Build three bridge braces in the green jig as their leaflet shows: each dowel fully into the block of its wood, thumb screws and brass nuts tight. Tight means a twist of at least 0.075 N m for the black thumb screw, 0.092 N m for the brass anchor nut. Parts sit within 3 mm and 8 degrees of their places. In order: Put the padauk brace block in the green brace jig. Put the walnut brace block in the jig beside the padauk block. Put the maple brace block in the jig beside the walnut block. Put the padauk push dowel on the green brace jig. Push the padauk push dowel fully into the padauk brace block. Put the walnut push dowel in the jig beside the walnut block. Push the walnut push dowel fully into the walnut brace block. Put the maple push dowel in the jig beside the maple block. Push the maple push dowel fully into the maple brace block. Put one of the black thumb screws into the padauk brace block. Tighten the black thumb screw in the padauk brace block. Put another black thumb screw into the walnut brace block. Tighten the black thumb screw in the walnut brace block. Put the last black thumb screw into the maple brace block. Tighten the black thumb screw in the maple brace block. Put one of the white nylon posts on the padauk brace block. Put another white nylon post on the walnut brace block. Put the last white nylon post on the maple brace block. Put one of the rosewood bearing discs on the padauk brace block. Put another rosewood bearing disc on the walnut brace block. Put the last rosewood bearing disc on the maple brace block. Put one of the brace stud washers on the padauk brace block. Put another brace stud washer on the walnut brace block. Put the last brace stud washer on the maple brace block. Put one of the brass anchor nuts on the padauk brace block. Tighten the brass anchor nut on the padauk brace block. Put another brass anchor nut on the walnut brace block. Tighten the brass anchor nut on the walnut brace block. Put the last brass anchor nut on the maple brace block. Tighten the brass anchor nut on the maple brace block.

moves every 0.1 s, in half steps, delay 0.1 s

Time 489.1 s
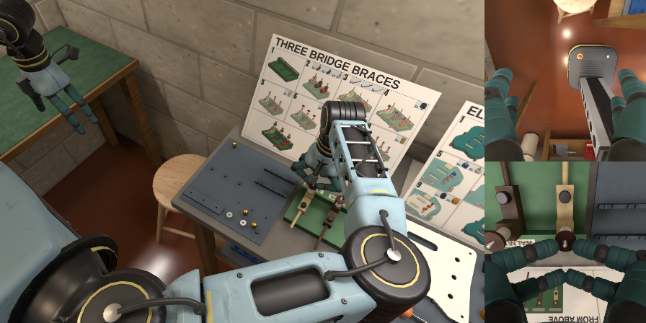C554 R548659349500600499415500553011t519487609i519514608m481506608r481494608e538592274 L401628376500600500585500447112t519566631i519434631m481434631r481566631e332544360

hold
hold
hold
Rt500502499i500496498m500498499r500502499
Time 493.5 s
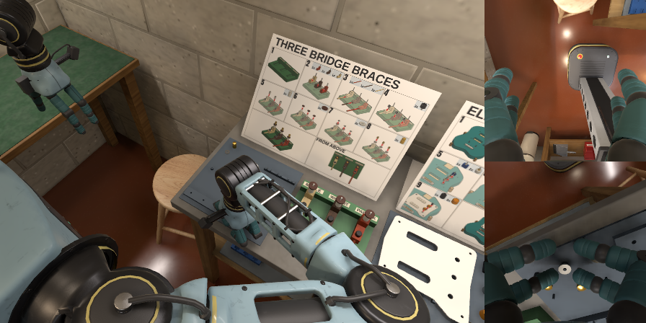C554 R499675327499600499446500584015t519484609i519515609m481516609r481485609e539600265 L401628376500600500585500447112t519566631i519434631m481434631r481566631e332544360

hold
Rt500505500i500495500m500495500r500505500
R500500498
Rt500505500i500495500m500495500r500505500
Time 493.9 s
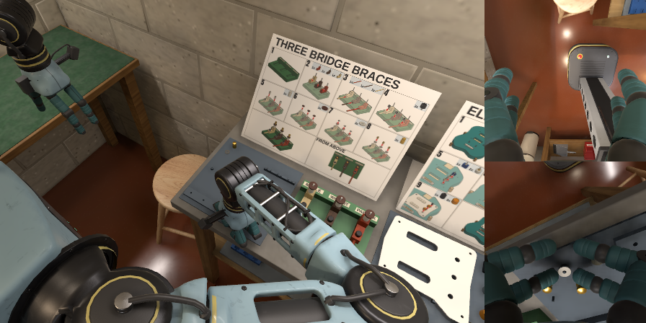C554 R499676327500600500446500584013t519485609i519515609m481515609r481486609e539600265 L401628376500600500585500447112t519566631i519434631m481434631r481566631e332544360

Rt500505500i500495500m500495500r500505500
Rt500505500i500495500m500495500r500505500
Rt500505500i500495500m500497500r500503500
Rt500500499i500499499m500498498r500502498
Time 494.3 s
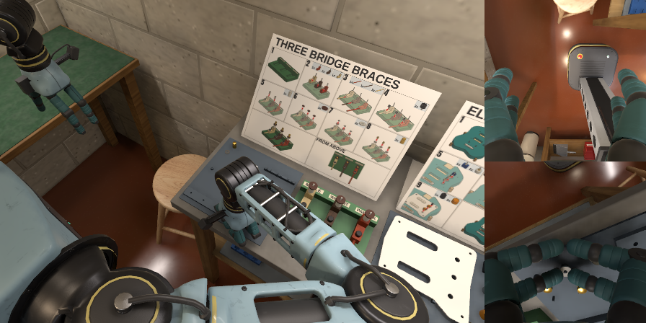C554 R499676327500600500446500584000t519492609i519508609m481510610r481490610e539600265 L401628376500600500585500447112t519566631i519434631m481434631r481566631e332544360

Rt500500498i500498497m500496496r500505496
Rt500502497i500496495m500493494r500507494
Ri500495496
Ri500496497
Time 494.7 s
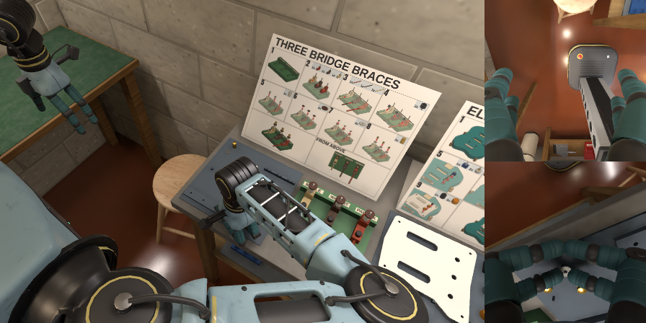C554 R499676327500600500446500584000t519493608i519506607m481510609r481490610e539600265 L401628376500600500585500447112t519566631i519434631m481434631r481566631e332544360

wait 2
R500494498
R500488498502500500500
R502474498
R510458498
R540436497
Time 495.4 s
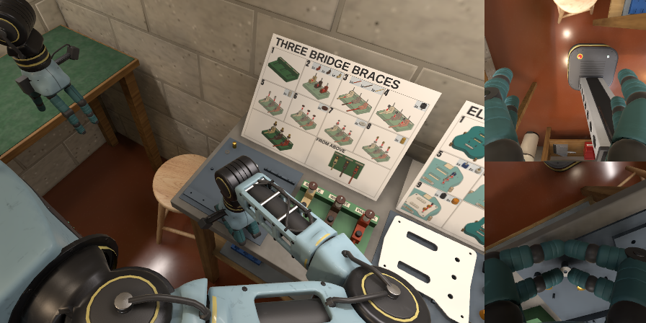C554 R499674327500600500446500584000t519494608i519506607m481510609r481490609e539599264 L401628376500600500585500447112t519566631i519434631m481434631r481566631e332544360

R575420496
R611418494
R634426494
R650436492e499464449
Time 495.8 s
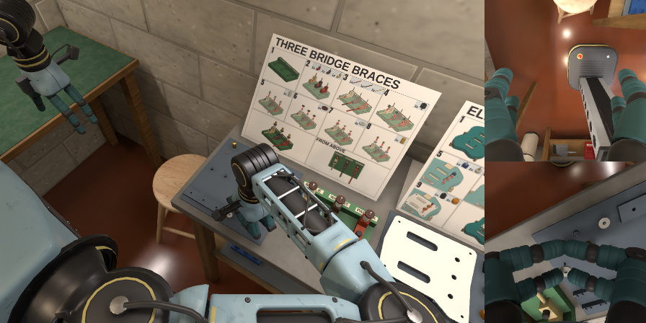C554 R509663326500600501446499584000t519494608i519506607m481510609r481490609e540594257 L401628376500600500585500447112t519566631i519434631m481434631r481566631e332544360

R656446493
R660454492498502498500
R662462492
R660472492
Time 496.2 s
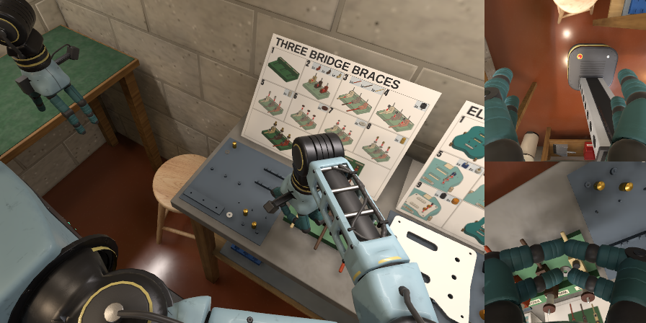C554 R534654326499600500446499584000t519494608i519506607m481510609r481490609e539589249 L401628376500600500585500447112t519566631i519434631m481434631r481566631e332544361

R656480493
R640492492
R615502494
R579512495
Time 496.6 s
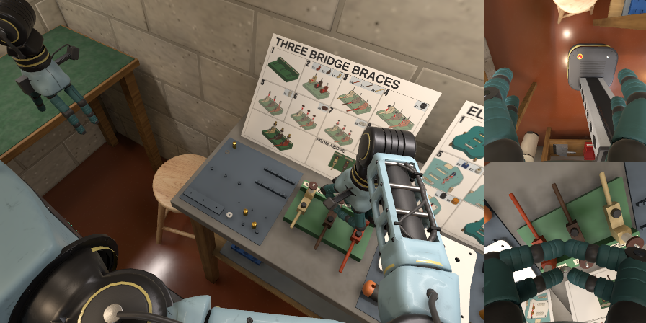C554 R560650324498600500447499585000t519494608i519506607m481510609r481490609e540588251 L401628376500600500585500447112t519566631i519434631m481434631r481566631e332544360

R546518496
R522516497
hold
hold
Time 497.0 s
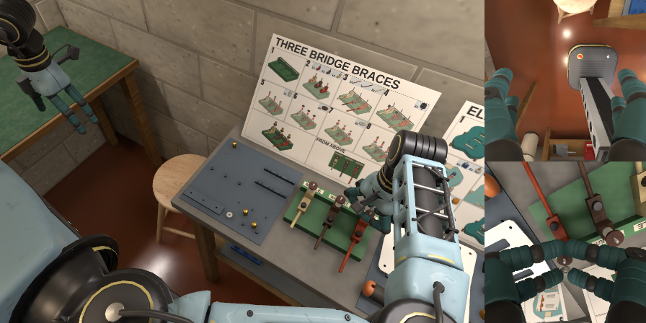C554 R571652324499600500447500585000t519494608i519506607m481510609r481490609e540589254 L401628376500600500585500447112t519566631i519434631m481434631r481566631e332544360

hold
hold
hold
R498504498502502500500
R498508500
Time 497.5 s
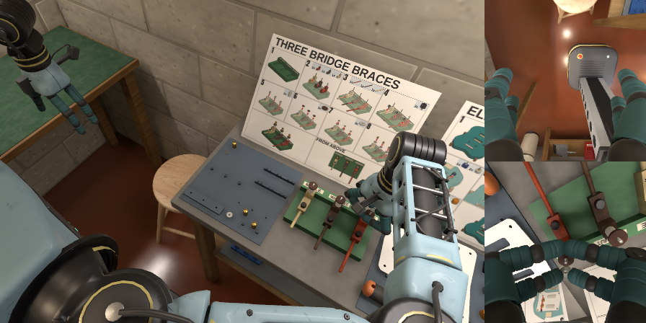C554 R571653324500600500447500585000t519494608i519506607m481510609r481490609e540590254 L401628376500600500585500447112t519566631i519434631m481434631r481566631e332544360

R496510501
R496510501
R498512498
R498512498
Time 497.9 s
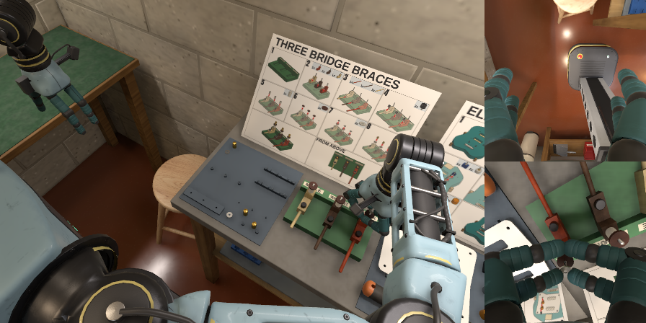C554 R571654324500600500448500585000t519494608i519506607m481510609r481490609e540590254 L401628376500600500585500447112t519566631i519434631m481434631r481566631e332544360

R498512498
R498512498
R498512498
R498512498
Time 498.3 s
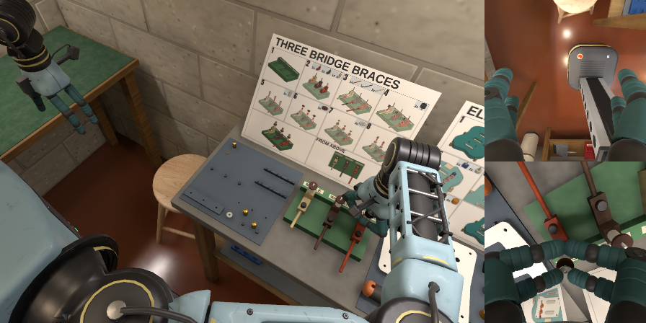C554 R571657324500600500448500585000t519494608i519506607m481510609r481490609e540591255 L401628376500600500585500447112t519566631i519434631m481434631r481566631e332544360

Re501496504
hold
R498498498
hold
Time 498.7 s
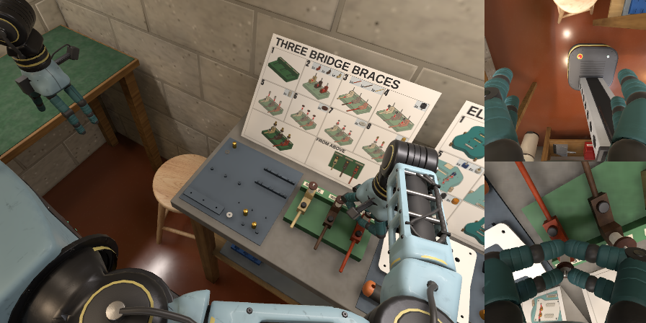C554 R571658324500600500448500585000t519494608i519506607m481510609r481490609e540590255 L401628376500600500585500447112t519566631i519434631m481434631r481566631e332544360

hold
hold
hold
hold
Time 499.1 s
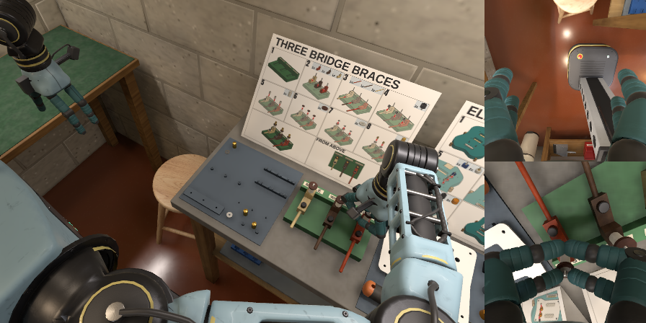C554 R571658324500600500448500585000t519494608i519506607m481510609r481490609e540590255 L401628376500600500585500447112t519566631i519434631m481434631r481566631e332544360

Ri500497498
Rt500499500i500500499m500496497r500504497
Rt500494501i500506501m500502499r500498499
Rt500491502i500509502m500505500r500495500
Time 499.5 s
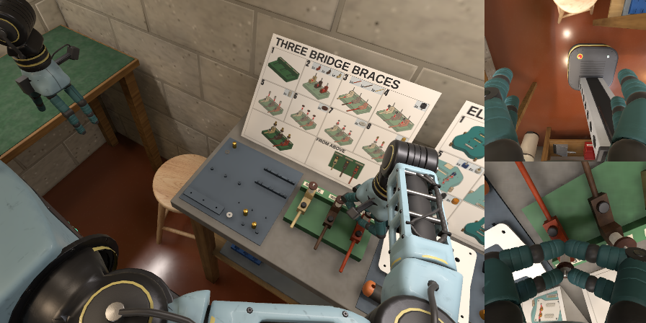C554 R571658324500600500448500585000t519493608i519506607m481510609r481490609e540590255 L401628376500600500585500447112t519566631i519434631m481434631r481566631e332544360

Rt500493501i500508502m500506500r500494500
hold
Rm500502500r500498500
hold
R500496498i500501500
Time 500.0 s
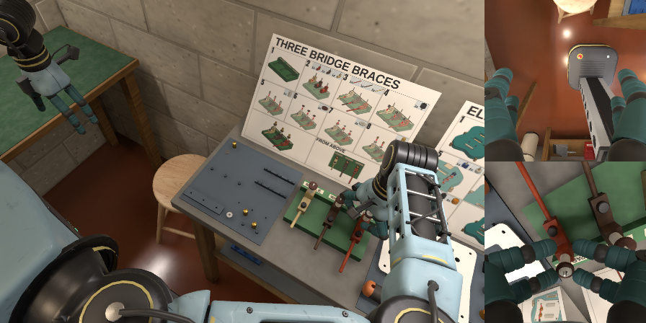C554 R571658324500600500448500585014t519485609i519515609m481516609r481485609e540590255 L401628376500600500585500447112t519566631i519434631m481434631r481566631e332544360

R500486498498500500500
R494476499
R470464502498498500500
R438462505500496500500
